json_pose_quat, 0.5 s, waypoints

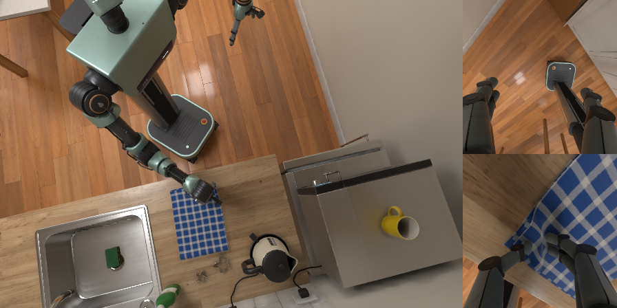R 529 -311 21, 2 -3 -100, -1 -100 3, 22, tips 0 -21 145, 12 17 147, -12 19 147. L 314 327 322, 0 0 -100, 0 -100 0, 126, tips 0 75 145, 12 -74 147, -12 -74 147. Camera 627 -266 1225, -9 14 -99, 85 52 0
{"right": {"position": [0.529, -0.311, 0.021], "rotation": [0.014, 1.000, -0.006, 0.008], "gripper": 0.022, "thumb": [0.000, -0.021, 0.145], "index": [0.012, 0.017, 0.147], "middle": [-0.012, 0.019, 0.147]}, "left": {"position": [0.314, 0.327, 0.322], "rotation": [0.000, 1.000, 0.000, -0.001], "gripper": 0.126, "thumb": [0.000, 0.075, 0.145], "index": [0.012, -0.074, 0.147], "middle": [-0.012, -0.074, 0.147]}}

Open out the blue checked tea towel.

{"right": {"position": [0.529, -0.312, 0.020], "rotation": [0.015, 1.000, -0.006, 0.008], "gripper": 0.004, "thumb": [0.000, -0.012, 0.145], "index": [0.012, 0.006, 0.147], "middle": [-0.012, 0.010, 0.147]}, "left": {"rotation": [0.000, 1.000, 0.000, 0.000]}}
